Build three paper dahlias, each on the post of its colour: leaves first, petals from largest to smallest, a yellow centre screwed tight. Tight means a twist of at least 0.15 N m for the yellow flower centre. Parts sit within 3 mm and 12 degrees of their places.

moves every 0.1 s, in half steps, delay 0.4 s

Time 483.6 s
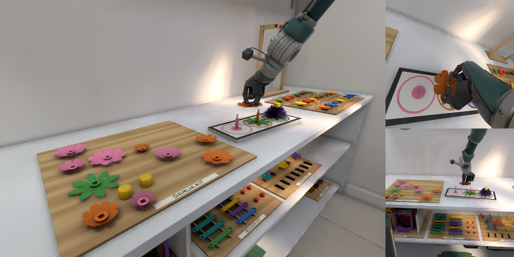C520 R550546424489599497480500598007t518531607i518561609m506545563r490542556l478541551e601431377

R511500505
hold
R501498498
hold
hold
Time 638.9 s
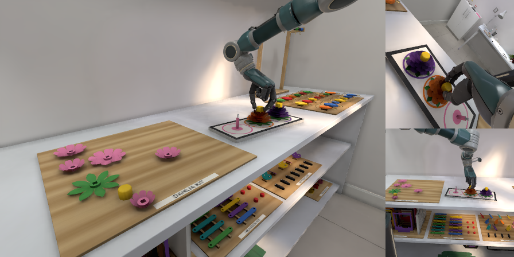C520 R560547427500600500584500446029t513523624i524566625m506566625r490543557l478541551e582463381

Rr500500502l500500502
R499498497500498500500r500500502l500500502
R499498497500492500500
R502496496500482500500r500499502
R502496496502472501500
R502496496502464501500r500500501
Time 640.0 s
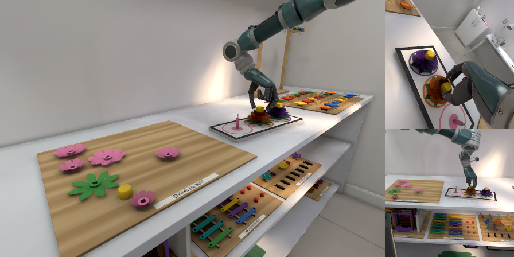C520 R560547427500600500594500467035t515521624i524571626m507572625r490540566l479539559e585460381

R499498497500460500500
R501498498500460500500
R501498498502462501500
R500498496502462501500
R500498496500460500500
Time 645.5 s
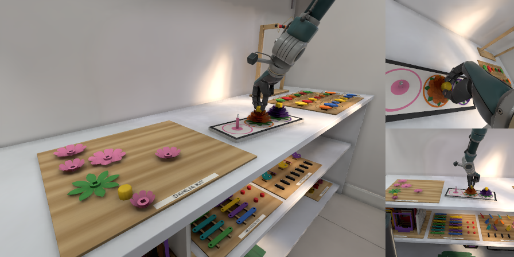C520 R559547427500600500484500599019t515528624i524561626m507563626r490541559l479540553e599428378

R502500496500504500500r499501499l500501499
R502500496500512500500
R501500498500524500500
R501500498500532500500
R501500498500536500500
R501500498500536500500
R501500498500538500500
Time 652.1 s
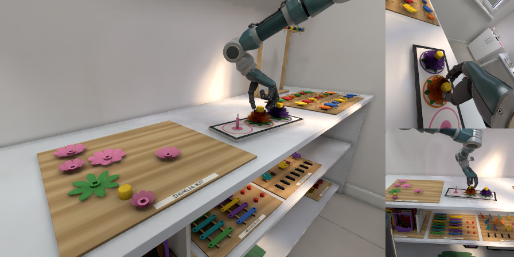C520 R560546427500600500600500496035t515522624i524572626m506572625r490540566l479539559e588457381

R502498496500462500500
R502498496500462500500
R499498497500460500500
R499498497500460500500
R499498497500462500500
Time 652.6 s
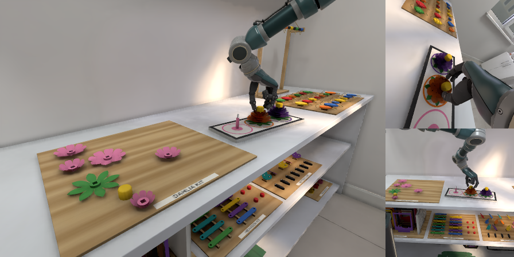C520 R560546427500600500596500529035t515522624i524572626m506572625r490540566l479539559e591453380

R501498498502462501500
R501498498501460503500
R502498496500460500500
R500498496500462500500
R499498497500462500500
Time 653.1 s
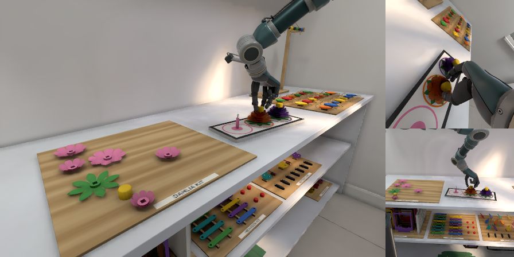C520 R559546427501600500579500561035t515522624i524572626m506572625r490540566l479539559e595446380

R501498498500460500500
R499498497500460500500
R499498497499462502500
R499498497501462503500
R502500496502460501500
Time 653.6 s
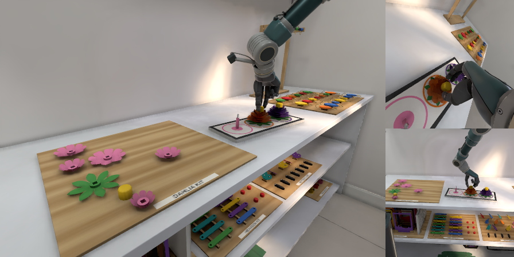C520 R560546427501600500548500588035t515522624i524572626m506572625r490540566l479539559e598438379

R499500497500460500500
R499500497500462500500
R501498498500462500500
R502498496500462500500
R500500496500472500500
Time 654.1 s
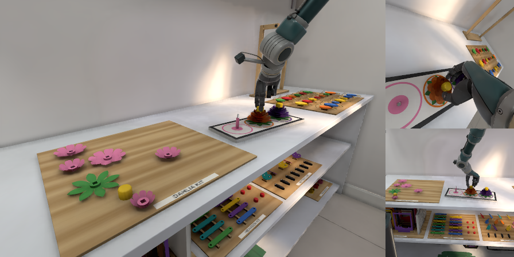C520 R559547427500600500517500599035t515522624i524572626m506572625r490540566l479539559e599432378

R499500497502484501500
R501500498502492501500
R501498498
hold
hold
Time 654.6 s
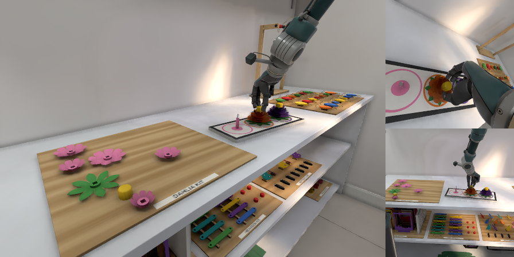C520 R559547427500600500485500599035t515522624i524572626m506572625r490540566l479539559e599428378

Rt500503500i500496500m500497500
Rt500505500i500494500m500495500
Ri500494500m500495500
Rt500504500i500494500m500495500
Rt500504500i500494500m500495500
Rt500504500i500494500m500495500
Rt500499500m500495500
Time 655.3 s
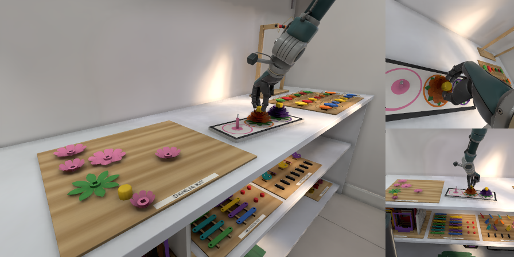C520 R559547427500600500484500599028t515525624i524567626m506569625r490540566l479539559e599428378

Rt501502499i499497499m500499499
Rt501508498i499496498m500497498r500501498l500500499
Rt501511497i499496498r500500497l500500497
Rt501510498l501500497
Ri499495499m500497499r500500497
Rm500496499r500500497l501501498
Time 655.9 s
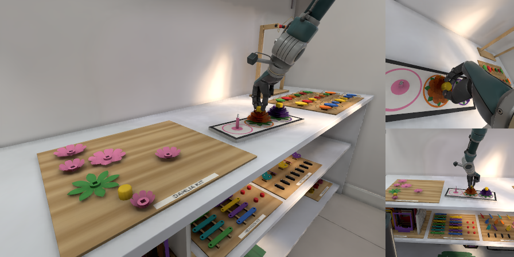C520 R559547427500600500484500599021t515527624i524561626m506563626r490540566l479539559e599428378

Rl500500498
Ri499494498r500500497l500500498
Rl500500498
hold
Rr500501497l500501498
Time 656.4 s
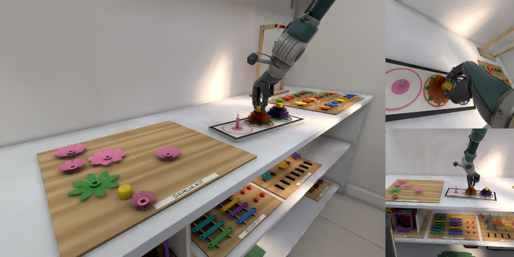C520 R559547427500600500484500599019t515529624i524562626m506563625r490540561l479539555e599428378

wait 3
Rr500501499l500501499
R502498496
hold
Rr499502499l500501500
hold
hold
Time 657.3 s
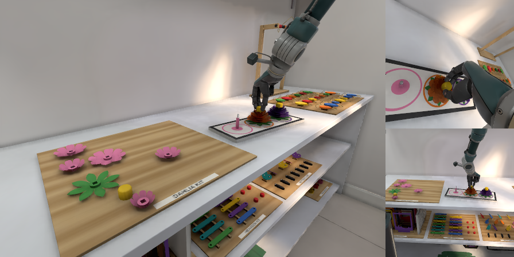C520 R559547427500600500484500599019t515529624i524562626m506563625r490542556l479541551e599428378

R502498496500506500500
R502498496500512500500
R501500498500522500500
R501500498500532500500
R501498498500536500500
R501498498500536500500
R501498498500538500500
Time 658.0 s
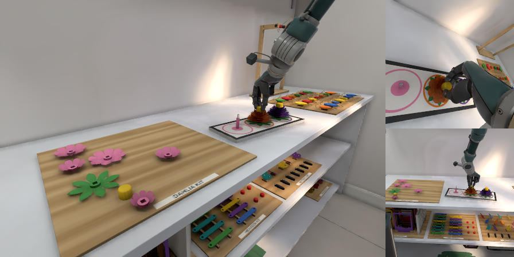C520 R559547427500600500490500600019t515529624i525561626m506563625r490543556l478542551e599429378

R501498498500538500500
R501498498500538500500
R501498498500536500500
R500498496500536500500
R502498496500538500500
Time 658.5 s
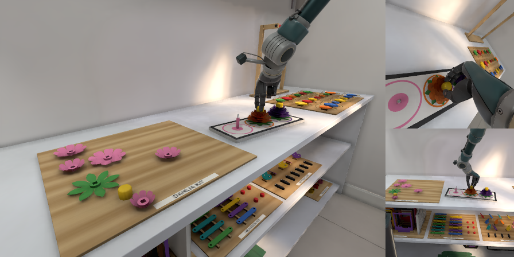C520 R559547427500600500524500597019t514528624i525561625m506563625r490543556l478542551e599434378

R502500496500538500500
R501500498501536498500
R501498498501536498500
R501498498500536500500
R501500498500538500500
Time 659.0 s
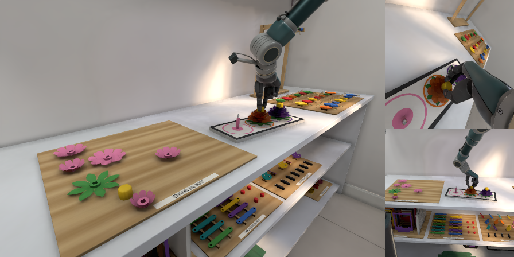C520 R560547427500600500553500585019t514528624i525561625m506563625r490543556l478542551e598438379

R502498496500538500500
R500498496500536500500
R499498497500536500500
R499498497500536500500e482522505
R499498497500536500500
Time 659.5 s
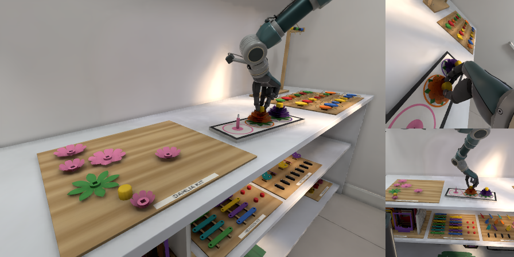C520 R560547427500600500578500562019t514528624i524561625m506563625r490543556l478542551e595445379

R499498497500538500500
R502498496500538500500
R502500496500536500500
R502498496500536500500
R501498498500538500500
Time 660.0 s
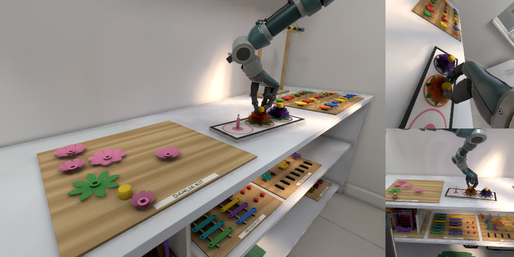C520 R560547427500600500596500529019t514529624i525561625m506563625r490543556l478542551e591452380

R501500498500538500500
R499498497500536500500
R499498497501536498500t503509498i499496499m500496498
R502498496500536500500
R502500496502538501500
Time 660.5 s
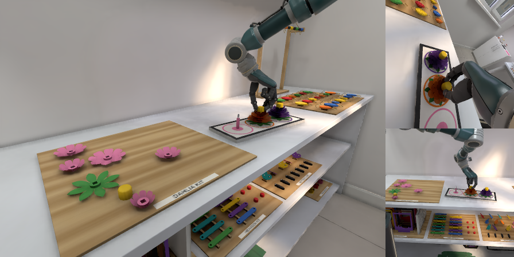C520 R560547427500600500600500498019t514528624i525561625m506563625r490543556l478542551e588457381

R501500498502538501500
R501498498500534500500
R499498497500526500500
R499498497500516500500
R501500498500508500500
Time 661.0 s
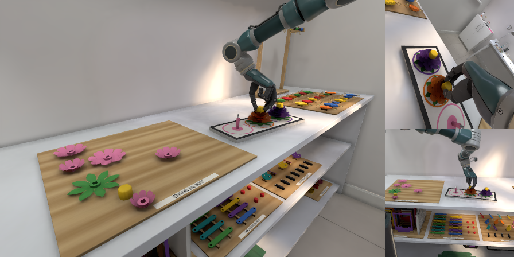C520 R560547427500600500592500461019t515529624i525561626m506563625r490543556l478542551e583462381

hold
hold
Rt502506499i499496499m500497499
Rt501502500i500499500m500499500
Rt500499500i500501500m500501500
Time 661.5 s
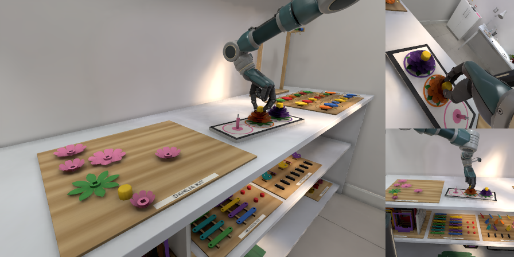C520 R560547427500600500584500446019t515529624i525562626m506563625r490543556l478542551e582463381

Rt500499500i500501500m500501500
Rt500498500i500502500m500502500
R500498496t500498500i500503500m500503500
Rt500494500i500508500m500506500r500499501l500499501
Rt501494500i499510500m500507500r500499502l500500503
Rt501497500i499506500m500504500r500498506l500499504
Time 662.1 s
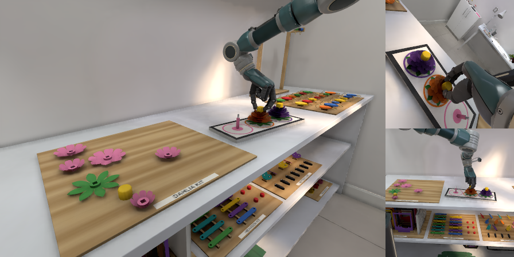C520 R560547427500600500584500446022t514527624i525563626m506565625r490543556l478542551e581464381

Rr500499504l501498506
Rr500499507
Rr500499505l500499502
Rr500499503l500500502
R501498498500494500500r500500502
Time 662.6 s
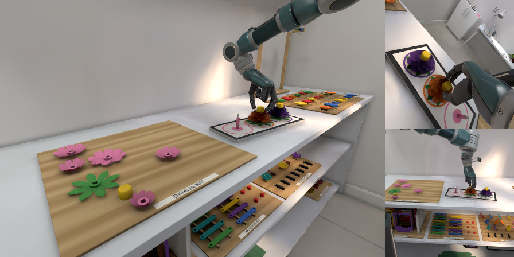C520 R560547427500600500584500446036t515521624i524572626m506572625r490542558l478542553e582463381

R501498498500488500500
R502496496500476500500
R500496496502466501500l501499501
R500496496502462501500
R501496498500462500500
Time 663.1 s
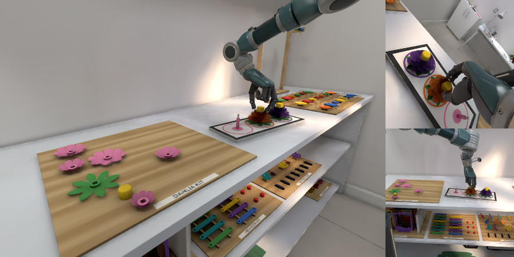C520 R560547427500600500585500447035t515522624i524572626m506572625r490540565l478540559e582463381

R501496498500460500500
R499498497500460500500
R500498496500460500500
R502498496500462500500
R501498498500462500500
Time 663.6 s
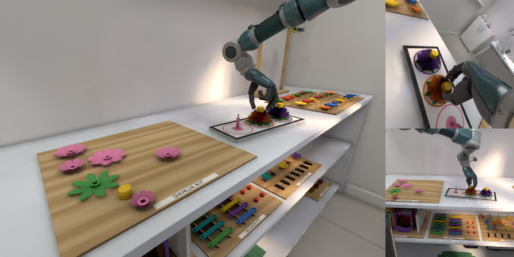C520 R560547427500600500597500474035t515522624i524572626m506572625r490540566l479539560e585460381

R499498497502460501500
R499498497502460501500
R501498498500462500500
R501498498500462500500
R499498497500460500500
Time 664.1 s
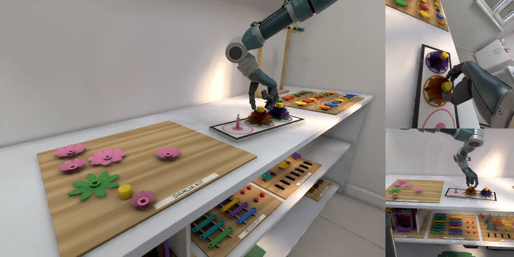C520 R560547427500600500599500514035t515522624i524572626m506572625r490540566l479539560e590454380

R501498498500460500500
R502500496500462500500
R499498497502462501500
R500498496502460501500
R499498497500460500500
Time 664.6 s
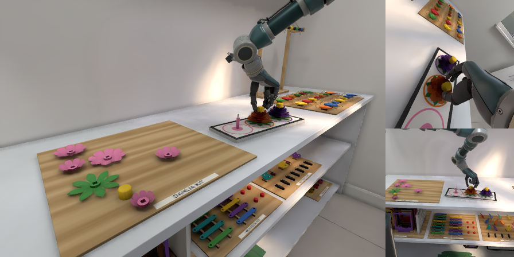C520 R560546427500600500589500546035t515522624i524572626m506572625r490540566l479539560e594449380

R501498498500462500500
R501498498500462500500
R502498496500460500500
R500498496499460502500
R499498497501462503500
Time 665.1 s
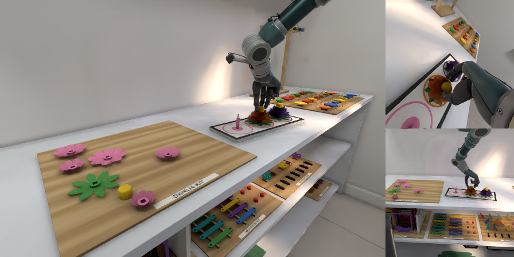C520 R559547427500600500564500577035t515522624i524572626m506572625r490540566l479539560e597441379

R499498497502462501500
R499498497500460500500
R501498498500460500500
R499500497500462500500
R500500496500462500500
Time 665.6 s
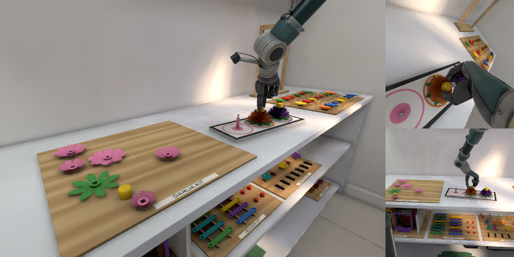C520 R559547427500600500532500595035t515522624i524572626m506572625r490540566l479539560e599434378

R502500496500462500500
R501500498502472501500
R501498498502484501500
R499498497499492502500
hold
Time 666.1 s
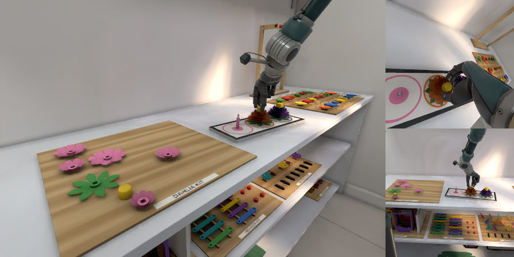C520 R559547427500600500499500600035t515522624i524572626m506572625r490540566l479539560e599430378

R499498497500500500500
hold
hold
R501500498t500503500i500495500m500497500
Rt500505500i500493500m500495500
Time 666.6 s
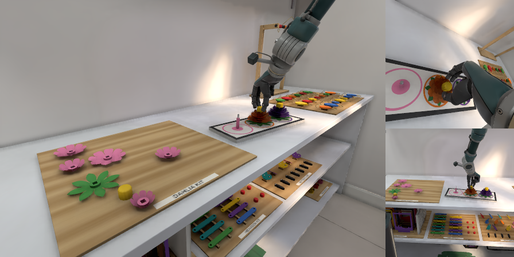C520 R559547427500600499484500599035t515522624i524572626m506572625r490540566l479539560e599428378

Rt500505500i500493500m500495500
R502498496t500505500i500493499m500495500
Rt500504500i500493500m500495500
Rt500502500i500494500m500495500
Rt500499500i500499500m500495500
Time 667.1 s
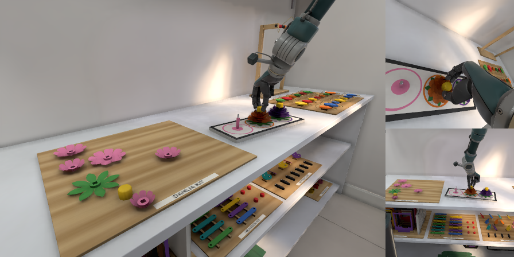C520 R559547427500600500484500599026t515526624i524566626m506568625r490540566l479539560e599428378

Rt500504499i499497499m500499499
Rt500510497i499495498m500498498r500500498l500500498
Rt500509498i499496499m500499499r500500497
Ri499495498m500498499l501500497
Rr500500497
Rm500497499r500500497l501500497
Ri499495499
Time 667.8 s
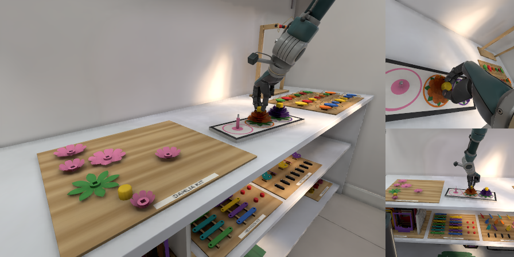C520 R560547427500600500484500599020t515528624i524562626m506563625r490540566l479539559e599428378

Rr500500497
R499498497500504500500r500501498l500501499
R499498497500512500500
R501498498502524501500
R501498498502532501500t501507499r500501499l500501499
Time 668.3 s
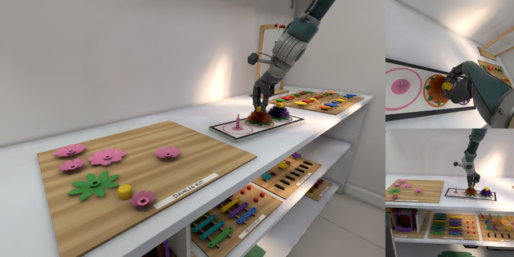C520 R560547427500600500484500599020t515528624i524562626m506563625r490540561l479539555e599428378

R501498498500536500500
R501498498500536500500
R501500498500538500500
R501498498501538498500
R501498498501536498500t503508498
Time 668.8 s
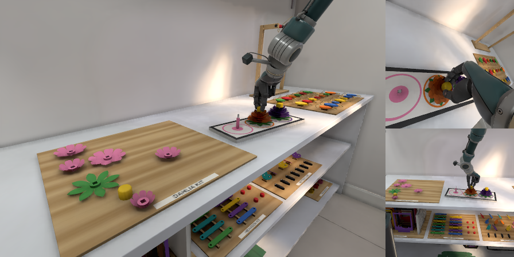C520 R560547427499600500507500600020t514528625i524561626m507563625r490542559l479541553e599430378

R501500498500536500500
R502500496500538500500
R502500496500538500500
R501500498500536500500
R501498498498536499500
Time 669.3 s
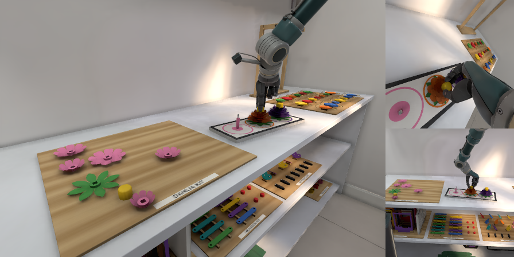C520 R560547427500600500540500592019t515528625i524561626m506563625r490542559l479541553e598436378

R501498498500538500500t501508498
R501500498500538500500r500501499
R501498498500536500500l500500499
R502498496501536498500t502507498
R502500496501536498500
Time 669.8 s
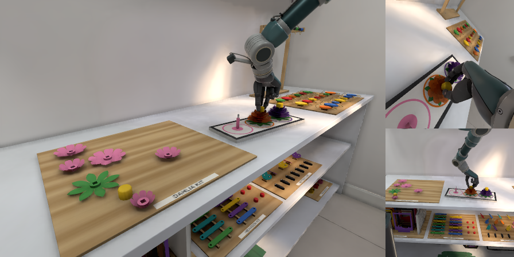C520 R560547427500600500569500572019t516528625i524562626m506563625r490542559l479541553e597442379

R501498498500538500500e484522506
R499498497500538500500l500500501
R499498497500536500500
R502498496500536500500
R502498496500536500500
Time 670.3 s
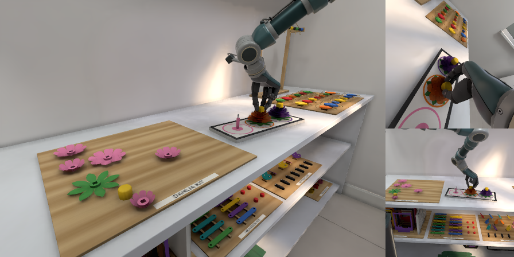C520 R560547427500600500588500548020t516528624i524561626m506563625r490543558l478541552e594448379

R501498498500538500500
R501498498500538500500
R500500496500536500500
R500498496500536500500
R501498498500538500500
